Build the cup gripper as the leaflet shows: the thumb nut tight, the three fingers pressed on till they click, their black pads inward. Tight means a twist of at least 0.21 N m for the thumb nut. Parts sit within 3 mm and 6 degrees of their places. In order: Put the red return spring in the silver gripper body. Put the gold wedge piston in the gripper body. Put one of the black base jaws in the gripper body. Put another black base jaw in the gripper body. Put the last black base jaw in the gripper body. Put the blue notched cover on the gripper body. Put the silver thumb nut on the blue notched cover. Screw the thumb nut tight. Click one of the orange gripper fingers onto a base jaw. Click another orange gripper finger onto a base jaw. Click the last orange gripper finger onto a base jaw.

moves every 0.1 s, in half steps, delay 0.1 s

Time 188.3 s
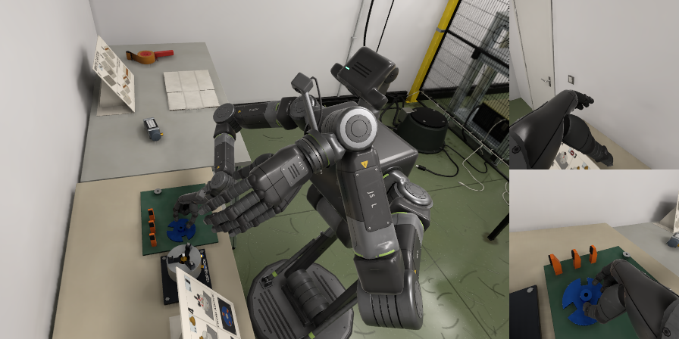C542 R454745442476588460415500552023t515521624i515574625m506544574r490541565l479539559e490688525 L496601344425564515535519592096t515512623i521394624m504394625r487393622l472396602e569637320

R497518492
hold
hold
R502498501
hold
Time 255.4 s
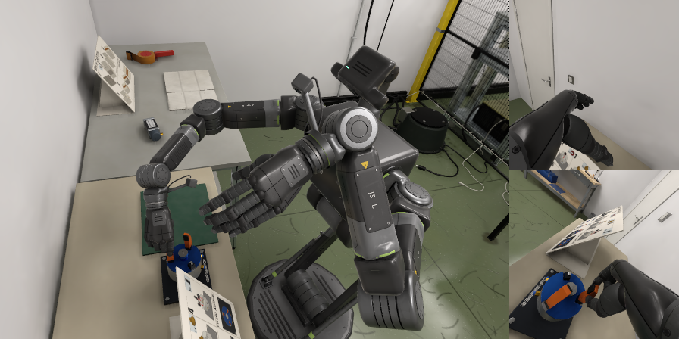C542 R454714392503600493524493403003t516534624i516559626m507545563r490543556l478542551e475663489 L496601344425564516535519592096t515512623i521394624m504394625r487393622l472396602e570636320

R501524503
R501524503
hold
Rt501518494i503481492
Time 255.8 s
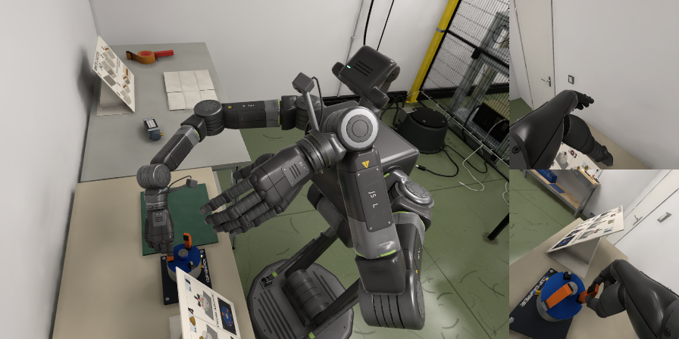C542 R454715393502600493524492403003t516534623i516559625m507545563r490543556l478542551e475663489 L496601344425564515535519592096t515512623i521394624m504394625r487393622l472396602e570637320

R501514503
R501506503e499496502
R501498503e497490501
R501492503
hold
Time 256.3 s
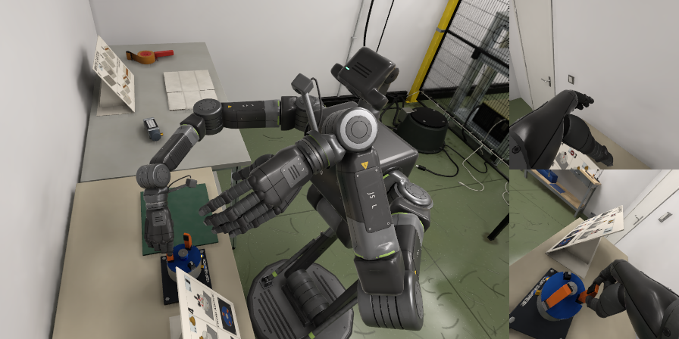C542 R454715393503600494524493403003t515534624i516559625m507545563r490543556l478542551e475662489 L496601344425564516535519592096t515512623i521394624m504394625r487393622l472396602e570637320

hold
R504494502
hold
hold
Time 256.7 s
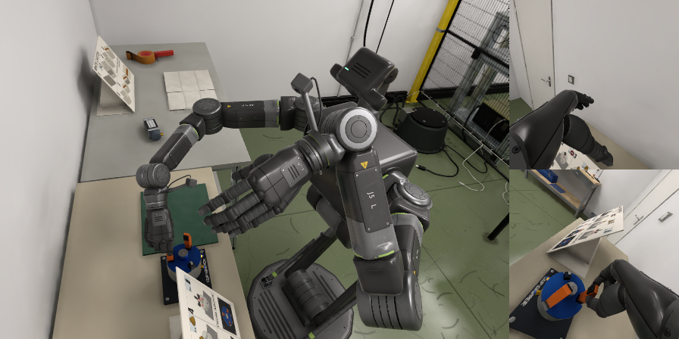C542 R454714393503600494524493403003t515534624i516559625m507545563r490543556l478542551e475662489 L496601344425564516535519592096t515512623i521394624m504394625r487393622l472396602e569637320

hold
Rt501510497i502490497
R501498503t499500500i500499500
Rt500499500i500501500
R501500503t500498500i499501500
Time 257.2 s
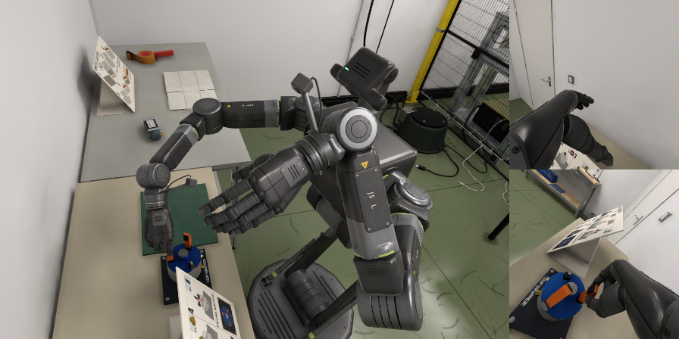C542 R454714393503600494524493403005t515532624i516560626m507545563r490543556l478542551e475662489 L496601344425564516535519592096t515512623i521394624m504394625r487393622l472396602e570637320

Rt500498500i499502500
R502494501t500498500i499502500
R502474501t500493500i500509500m500498503r500498504l500499503
R499450506m500499504
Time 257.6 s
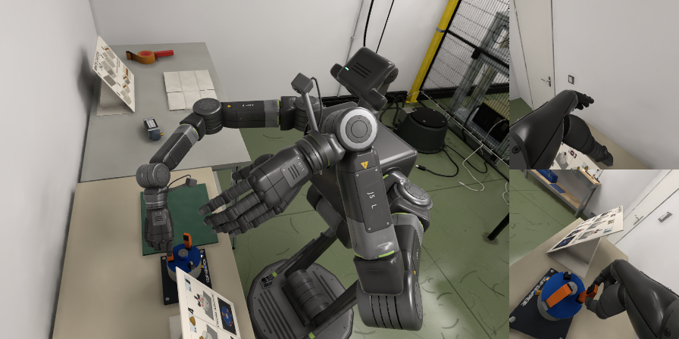C542 R454714393503600494524493403009t515530624i515562626m507545563r490543556l478542551e475662489 L496601344425564516535519592096t515512623i521394624m504394625r487393622l472396602e570637320

R487436527501500503500m499499507r500498507l501498506
R472440553504498502500m499500506
R457472579504498502500t500499500m500500506r500500504l500500503e502484546
R447508594m500500502r500500502l500500502e502500550
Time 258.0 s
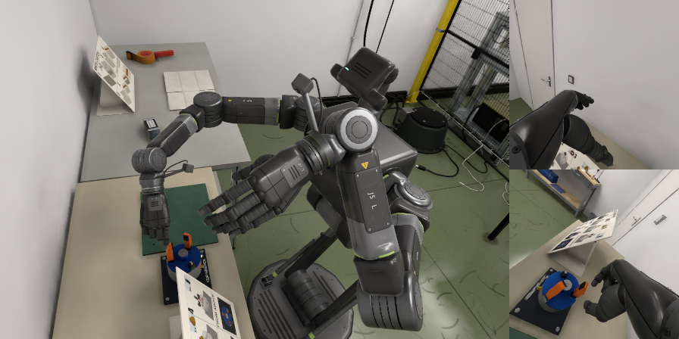C542 R450703399502600495524495403018t515524624i515570626m506544570r490541563l479539557e475657493 L496601344425564516535519592096t515512623i521394624m504394625r487393622l472396602e570637320

R444538597504500502500m500500502r500500502
R446552594504500502500m500500502r500500502
R448560588504500502500l501500501
R452566585504500502500
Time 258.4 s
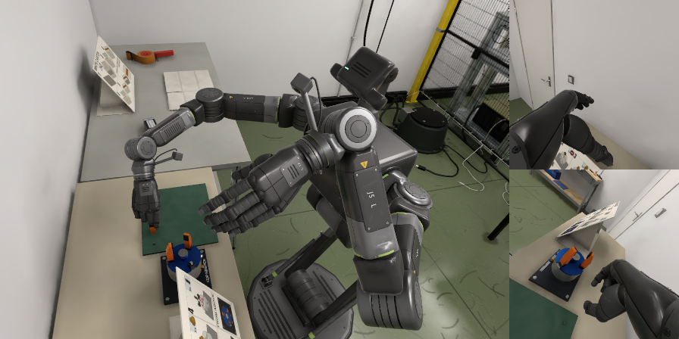C542 R439710417501600497525497403018t515524624i515570626m506543573r490541565l478539559e476659502 L496601344425564515535519592096t515512623i521394624m504394625r487393622l472396602e570637320

R454574580504498502500
R458578573504498502500e505530507
R469576554
R482564533504500502500
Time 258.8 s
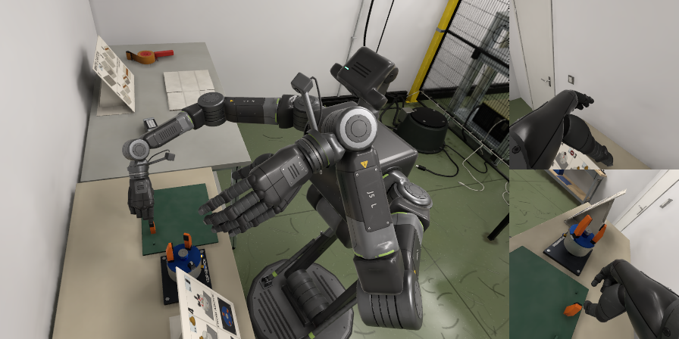C542 R430725432500600499525499403018t515524624i515570626m506544574r490541566l479539559e477666507 L496601344425564515535519592096t515512623i521394624m504394625r487393622l472396602e570637320

R495538515
R499514506
hold
hold
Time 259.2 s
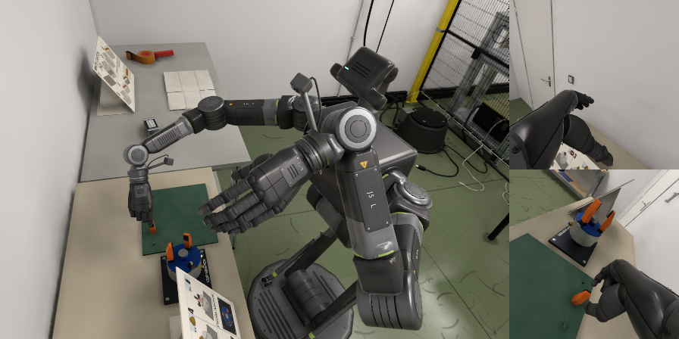C542 R429732435500600500525500403018t515524624i515570626m506544574r490541566l479539559e478670506 L496601344425564515535519592096t515512623i521394624m504394625r487393622l472396602e570637320

hold
R503514499
R503532499501498498500
R503544499
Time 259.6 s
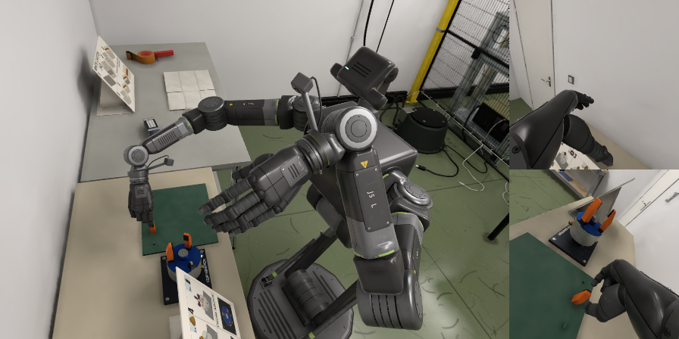C542 R429734435499600500526500403018t515524624i515570626m506544574r490541566l479539559e478670506 L496601344425564515535519592096t515512623i521394624m504394625r487393622l472396602e570637320

R503536499
R503522499
hold
R502500501
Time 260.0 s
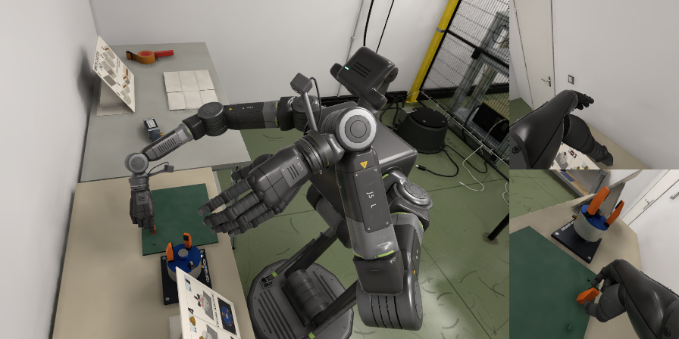C542 R429741435500600500526500404018t515524624i515570626m506544574r490541566l479539559e478674503 L495601344425564515535519592096t515512623i521394624m504394625r487393622l472396602e570637320

hold
hold
Rt500505501i499494500
Rt500510500i500489500
Rt500503499i500496499
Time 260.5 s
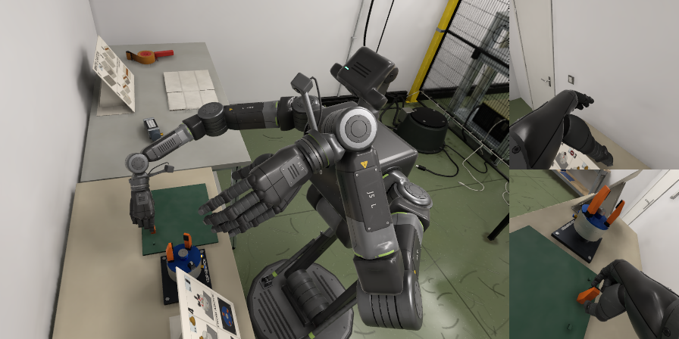C542 R429741435500600500526500404015t515526625i515568626m506544574r490541566l479539559e478674503 L496601344425564515535519592096t515512623i521394624m504394625r487393622l472396602e570637320

Rt501509498i501491498m500500498r500500498l500500498
Rt500501500i500497500m499500500r500499500l500499500
Rt501505499i501493499m500500499
Rt501509498i502489497m500500497r500500497l500501498
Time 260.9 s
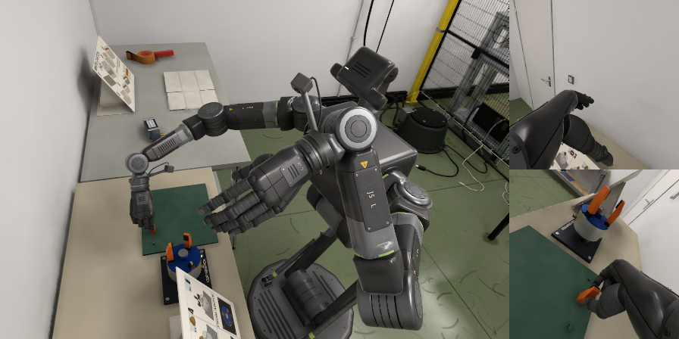C542 R429741435500600500526500404007t515530624i515562626m506544573r490540565l479539559e478674503 L496601344425564515535519592096t515512623i521394624m504394625r487393622l472396602e570637320

Rt501511497i502489496r500500497l501501497
R502494501t501512497i502489497m500500497r500500497
R502486501i501490497m500500497r500500497l501501498
R503472499499506502500m500500497l500500498
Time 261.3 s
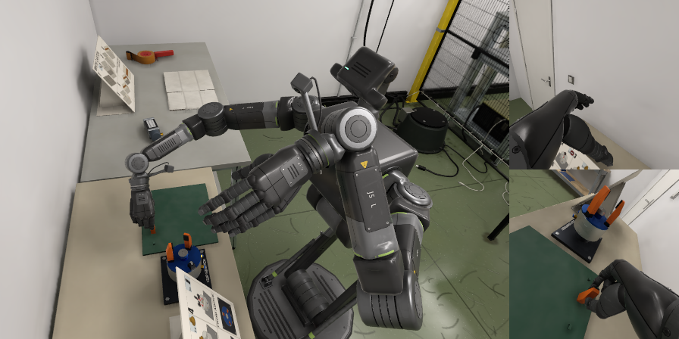C542 R429740435500600500526500403006t515531624i516560625m506544570r490540562l479540556e478674503 L496601344425564515535519592096t515512623i521394624m504394625r487393622l472396602e570637320

R505458498497516501500m500500497r500500497l500500498
R511444492498532499500m500500497r500501497l500500498e502464546
R518428482498548499500
R527420471500560500500m500500497r500501498l500501498
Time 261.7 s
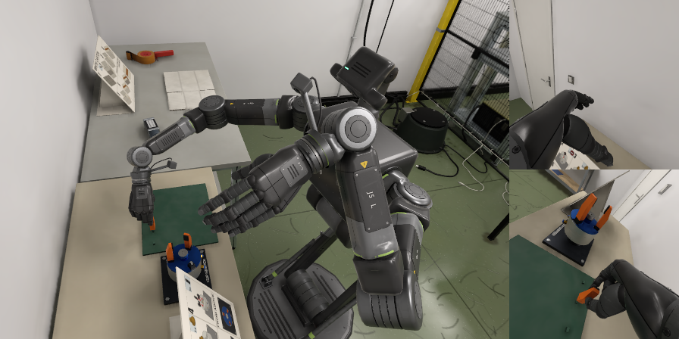C542 R430732434500600500512500401006t515531624i516560625m506544566r490541559l479540553e478670509 L496601344425564516535519592096t515512623i521394624m504394625r487393622l472396602e570637320

R535420464498566499500
R540424459498568499500
R540430459498566499500m500501498r500501499l500501499
R541436458498564499500
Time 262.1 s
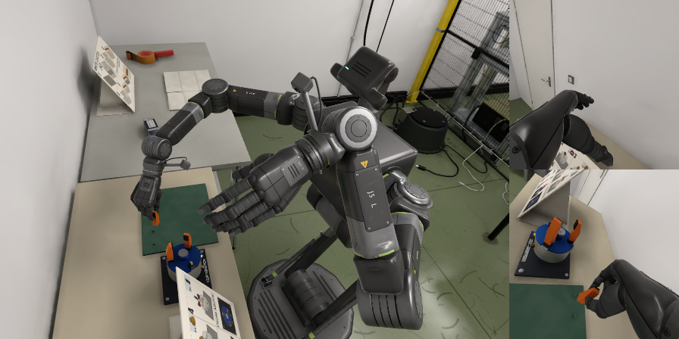C542 R436718427500600499470499405006t515531624i516560625m507544564r490541557l478541552e479659518 L496601344425564515535519592096t515512623i521394624m504394625r487393622l472396602e570637320

R542438454498566499500e494446477
R543440452498568499500r499501499e490450462
R544440450497570501500
R546448451499570502500
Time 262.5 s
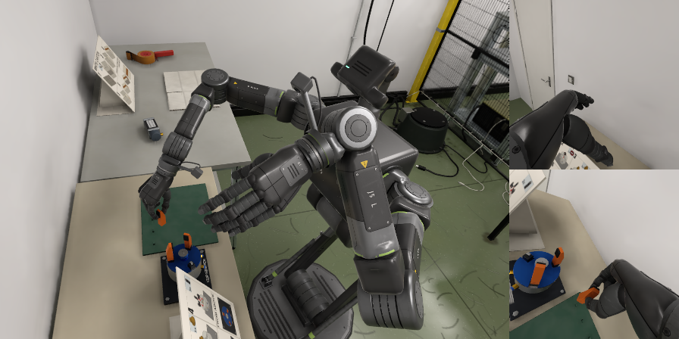C542 R444706419499600498432499427006t515531624i516560625m507545562r490542556l478542551e479648515 L496601344425564515535519592096t515512623i521394624m504394625r487393622l472396602e570636320

R545448449499570502500
R544454450500570500500
R546462451500570500500e494466393
R546466451500570500500e502464387
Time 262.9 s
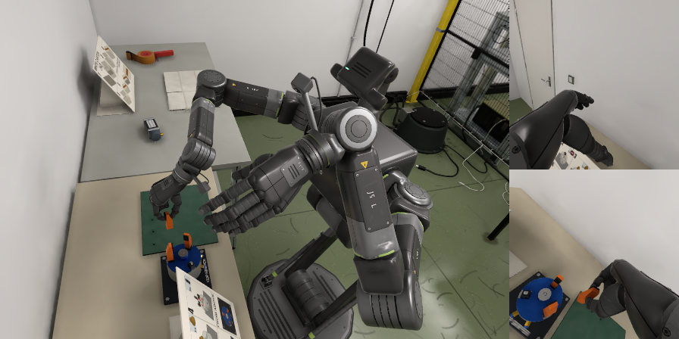C542 R452697409498600498406497465006t515531624i516560625m507545562r489543556l478542551e476643501 L496601344425564515535519592096t515512623i521394624m504394625r487393622l472396602e569637320

R546474451500568500500
R545480453500568500500
R544492455500568500500
R541502458500568500500
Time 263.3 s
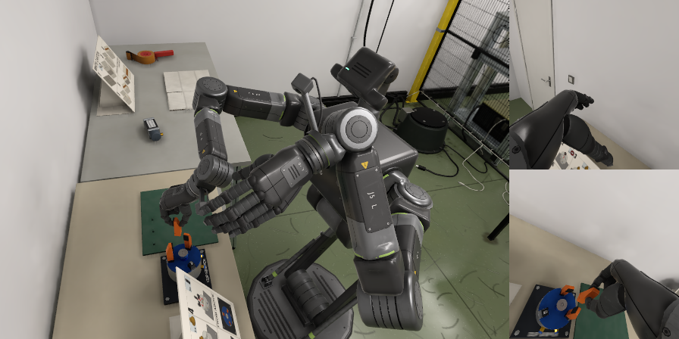C542 R461693399497600499401497510006t515531624i516560625m507545562r489543556l478542551e477637479 L496601344425564515535519592096t515512623i521394624m504394625r487393622l472396602e569637320

R540516459500568500500e533504391
R535532464500566500500e536514399
R530556470500566500500
R521574479500556500500
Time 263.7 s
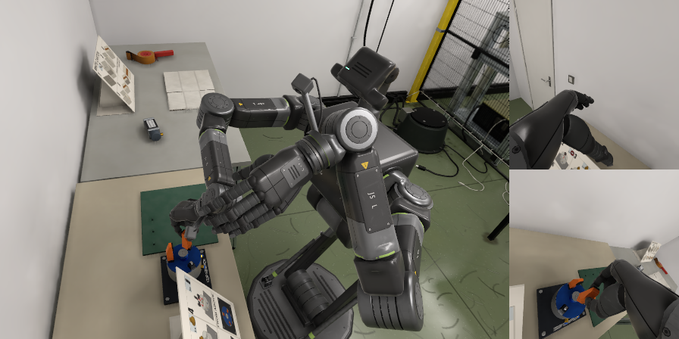C542 R468697391497600500415497552006t515531624i516560625m507545562r489543556l478542551e483639458 L496601344425564516535519592096t515512623i521394624m504394625r487393622l472396602e570637320

R512570490502540501500
R504550497500522500500
R501524503
hold
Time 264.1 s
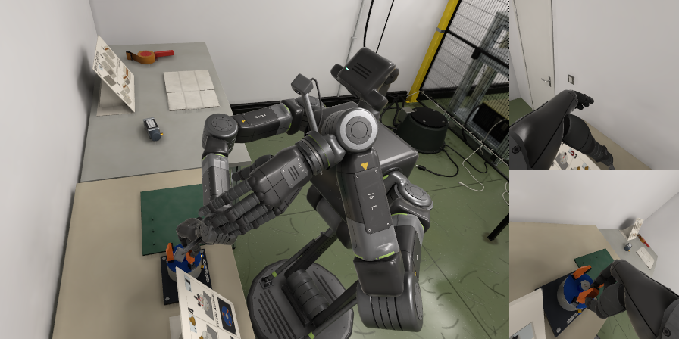C542 R470709389497600502430496572006t515531624i516560625m507545562r489543556l478542551e487649447 L496601344425564516535519592096t515512623i521394624m504394625r487393622l472396602e569637320

hold
R501498503500500500500
hold
hold
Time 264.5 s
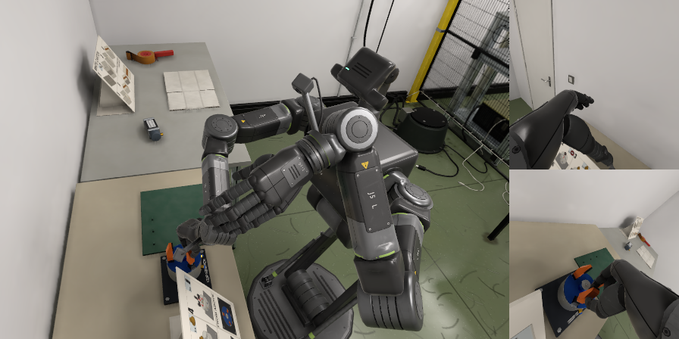C542 R470710389497600502431497572006t515531624i516560625m507545562r489543556l478542551e487650447 L496601344425564516535519592096t515512623i521394624m504394625r487393622l472396602e569637320

R500498504497500496500e498492504
R501500507494502495500e496486509
R499502506
R500508504497502496500
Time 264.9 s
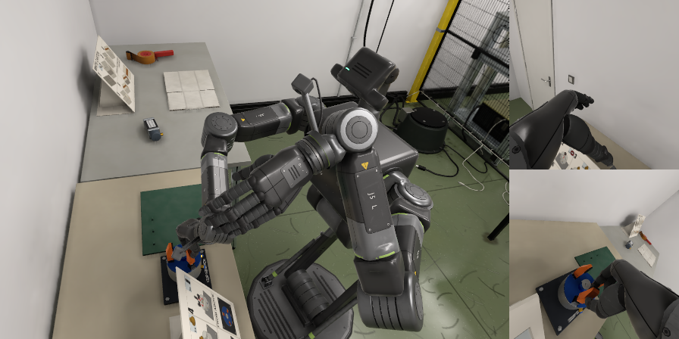C542 R470710389499600500431500572006t515531624i516560625m507545562r489543556l478542551e487648448 L496601344425564516535519592096t515512623i521394624m504394625r487393622l472396602e569637320

R501510503e502502496
R501510503e502500496
R501508503e502500496
R501506503e502502496
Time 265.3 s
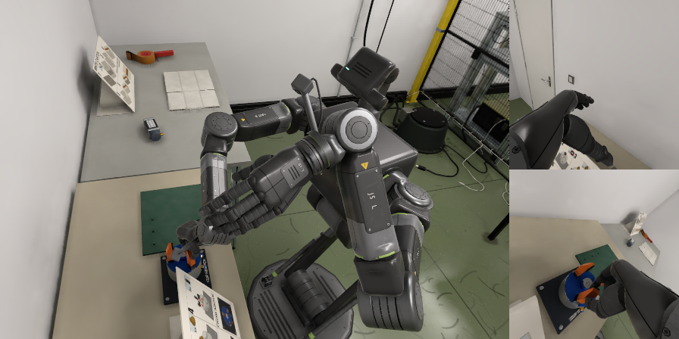C542 R470712389500600499432501573006t515531624i516560625m507545562r489543556l478542551e487648448 L496601344425564516535519592096t515512623i521394624m504394625r487393622l472396602e570637320

hold
hold
hold
R501508503t501514496i502487496m500500501
R501514503t502519493i503483493
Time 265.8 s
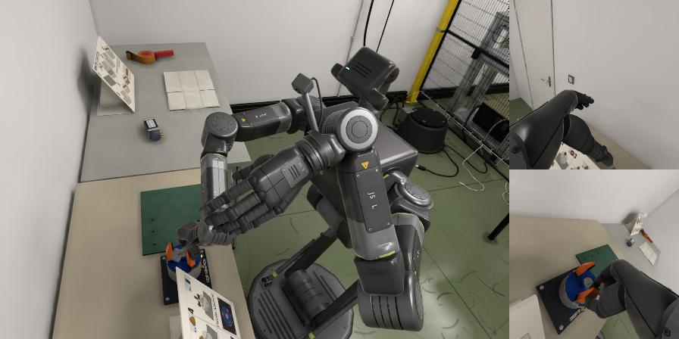C542 R470713389500600499432501573006t515531624i516560625m507545562r489543556l478542551e487648448 L496601344425564516535519592096t515512623i521394624m504394625r487393622l472396602e569637320

R501520503i503482493
R501524503i503481493
R501524503
R501524503
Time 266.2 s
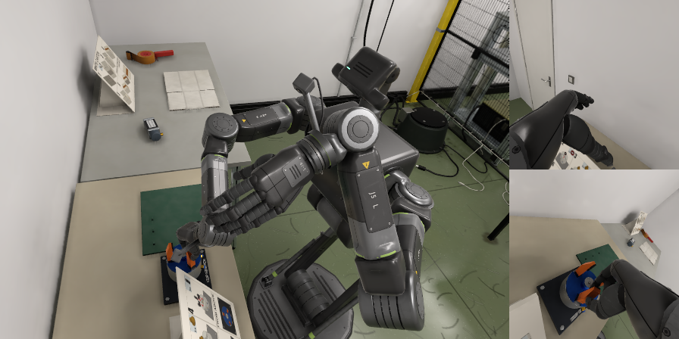C542 R470714389500600499432501573006t515532623i516560625m507545563r489543556l478542551e487649448 L496601344425564516535519592096t515512623i521394624m504394625r487393622l472396602e570637320

hold
R500522504
R499512506
R499504506
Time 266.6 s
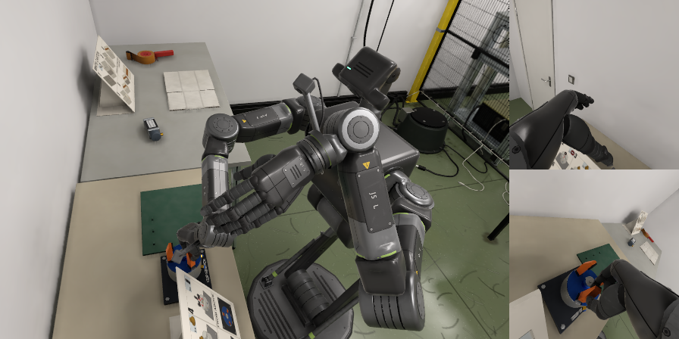C542 R470714389500600498431501573005t514533623i515561626m507545563r489543556l478542551e487650448 L496601344425564516535519592096t515512623i521394624m504394625r487393622l472396602e569637320

R499496506
R499490506
hold
hold
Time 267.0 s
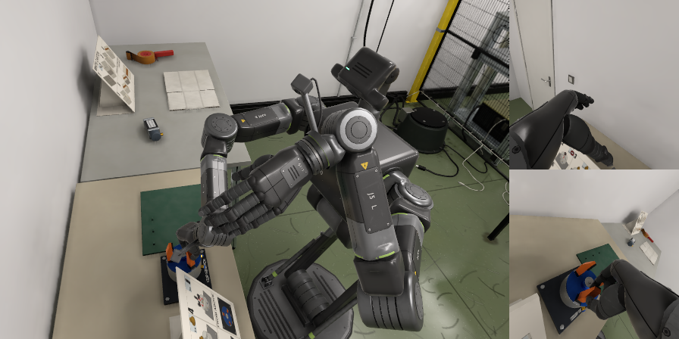C542 R470714389501600499431501573005t514533623i515561626m507545563r489543556l478542551e487649448 L495601344425564516535519592096t515512623i521394624m504394625r487393622l472396602e569637320

hold
hold
R501494503
hold
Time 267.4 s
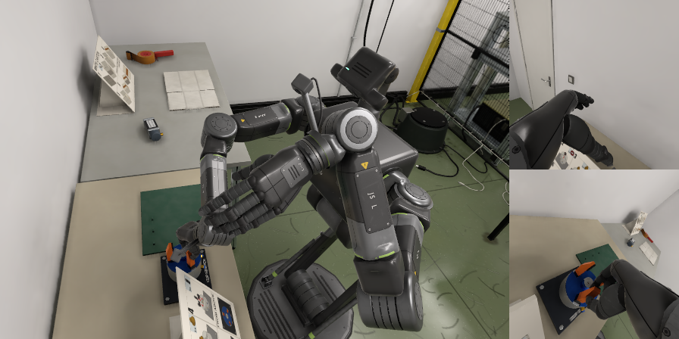C542 R470714390501600499432501573005t515533623i515561626m507545563r489543556l478542551e486649448 L496601344425564516535519592096t515512623i521394624m504394625r487393622l472396602e569637320

hold
R501496503t501509498i502489497
Rt500500499i500499500
R501498503t500499500i500501500
R501500503t500498500i500501500
Rt500498500i500502499
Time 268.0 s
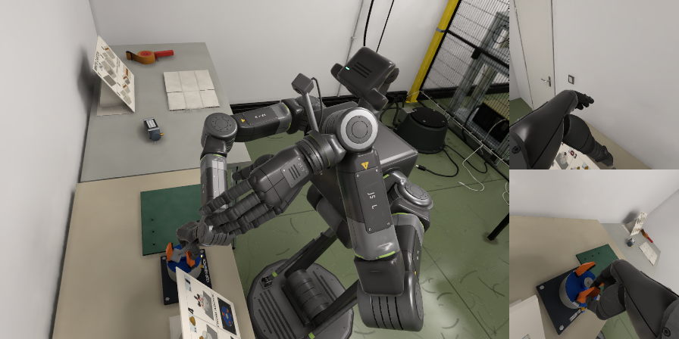C542 R469713389500600499432501573008t514531623i515563626m507545563r489543556l478542551e487649448 L496601344425564516535519592096t515512623i521394624m504394625r487393622l472396602e570637320

R503494504t500498500i499502499
R503474504t500491500i499510499m500498503r500500503l501498502
R501448507499498502500t501492501i500509500m500499503r500499504l500499503e501454507
R499426529492482507500i500506500m500499507r500498507l501498506e487422545
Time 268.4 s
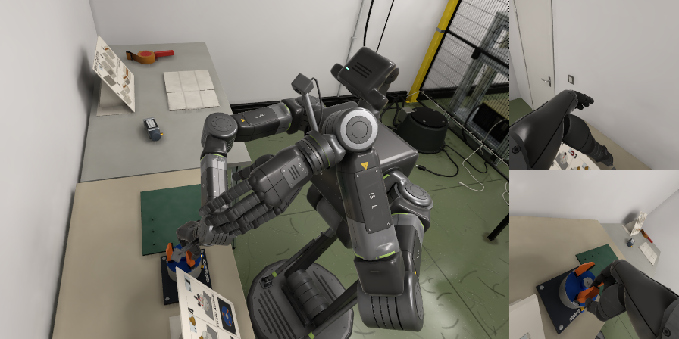C542 R470712389500600499431501573013t514527623i515566625m507545564r489542557l478541551e487648448 L496601344425564516535519592096t515512623i521394624m504394625r487393622l472396602e570637320

R499418557487464514500m500500506l500500504e471414592
R500430591481452515500m500500506r500500503l500500502e458430640
R498448613477450515500m500500504r500500502l500500502e461450670
R499466626476450513500r500500502e472468695
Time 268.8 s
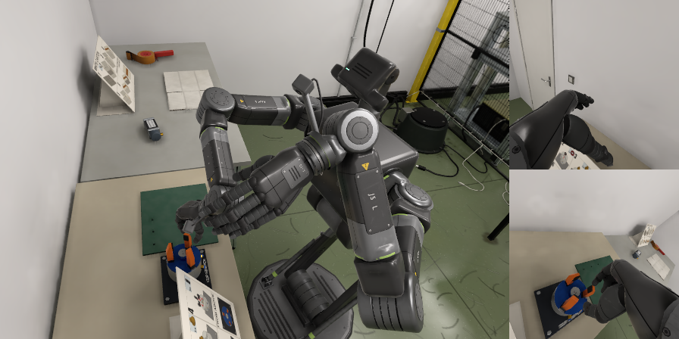C542 R469698398494599491419500558022t515521624i515573625m507543571r490541563l478540557e482634464 L496601344425564516535519592096t515512623i521394624m504394625r487393622l472396602e569637320

R500476627477450511500e487500705
R499484624479454507500r500500502l501500501e506524712
R499488620479458506500
R499492602482466505500
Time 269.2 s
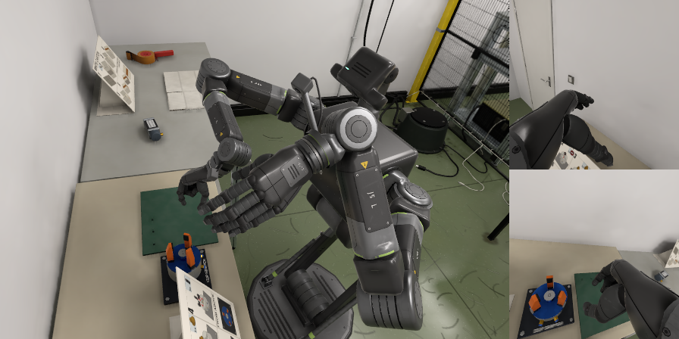C542 R468693421492596473404500528022t515521624i515573625m507543574r490541565l478540558e479632502 L496601344425564516535519592096t515512623i521394624m504394625r487393622l472396602e570637320

R501496576488476503500l500499501
R500498540493488501500
hold
hold
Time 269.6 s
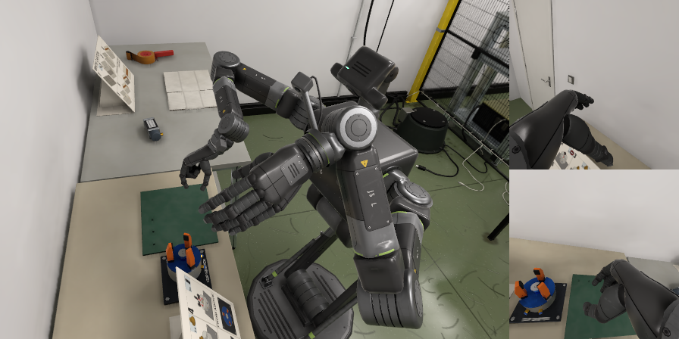C542 R468692437496593462401500511022t515521624i515573625m507543574r490541566l478539560e486639530 L496601345425564515535519591096t515512623i521394624m504394625r487393622l472396602e570637320

hold
R502498501
hold
hold
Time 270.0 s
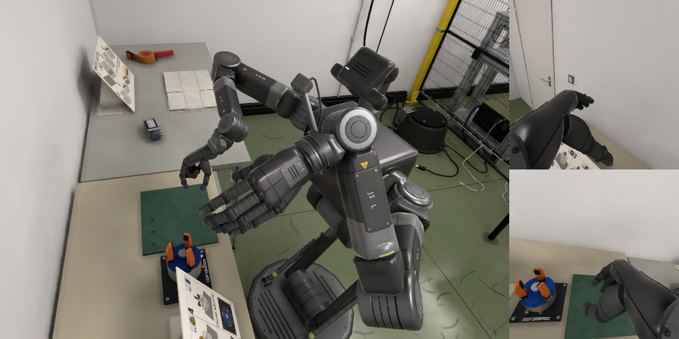C542 R468692437496593462401500511022t515521624i515573625m507543574r490541566l478539560e487639530 L496601344425564516535519592096t515512623i521394624m504394625r487393622l472396602e570637320

R502498501
hold
hold
hold
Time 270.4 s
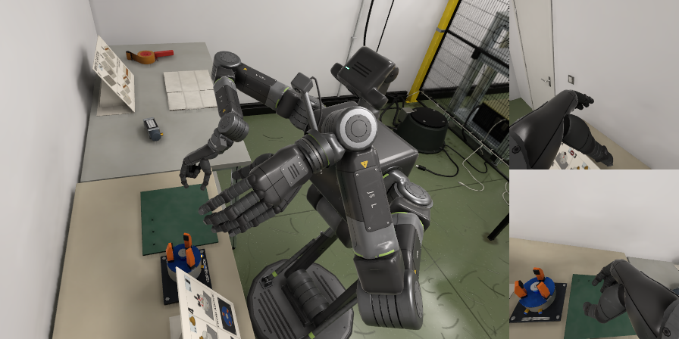C542 R468692437496593462401500511022t515521624i515573625m507543574r490541566l478539560e487639530 L496601344425564515535519592096t515512623i521394624m504394625r487393622l472396602e570637320

hold
hold
hold
hold
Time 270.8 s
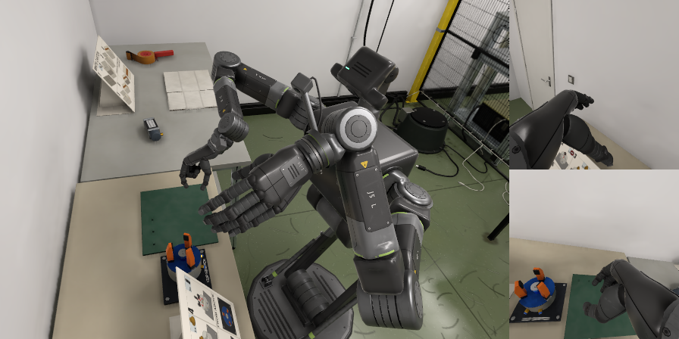C542 R468692437496593462401500511022t515521624i515573625m507543574r490541566l478539560e487639530 L496601344425564515535519592096t515512623i521394624m504394625r487393622l472396602e570637320

hold
hold
hold
hold
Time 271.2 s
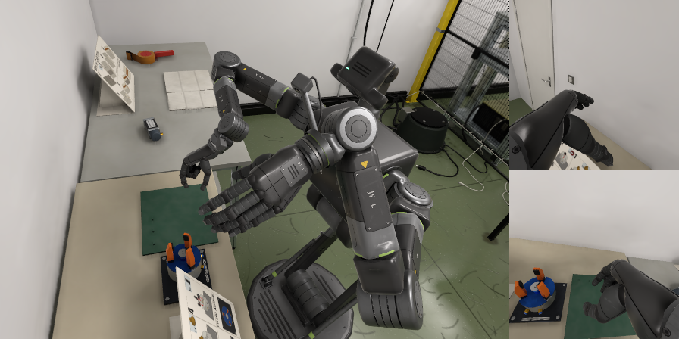C542 R468692437496593462401500511022t515521624i515573625m507543574r490541566l478539560e487639530 L496601344425564515535519592096t515512623i521394624m504394625r487393622l472396602e570637320

done
